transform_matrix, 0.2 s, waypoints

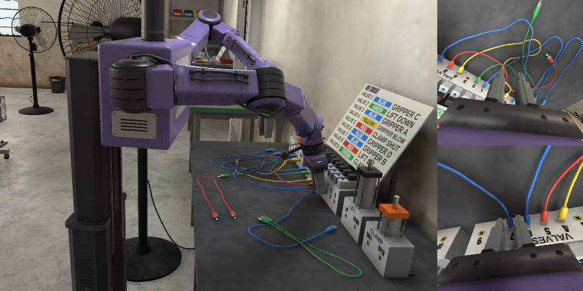R 553 127 49, 27 5 -96, -16 99 0, 23. L 378 309 163, 6 4 -100, -61 80 0, 23. Base. Camera 305 -1079 541, -6 95 -30, 100 8 5
right matrix: -0.948 -0.161 0.274 0.553 -0.154 0.987 0.048 0.127 -0.278 0.003 -0.960 0.049; gripper: 0.023
left matrix: -0.794 -0.605 0.055 0.378 -0.604 0.796 0.041 0.309 -0.069 -0.001 -0.998 0.163; gripper: 0.023
base: 0.000 0.000 0.000

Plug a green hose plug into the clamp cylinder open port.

right matrix: -0.948 -0.159 0.276 0.540 -0.153 0.987 0.043 0.118 -0.280 -0.002 -0.960 0.069
left matrix: -0.797 -0.602 0.057 0.378 -0.600 0.799 0.042 0.309 -0.071 -0.001 -0.997 0.163
base: 0.000 0.000 -0.001
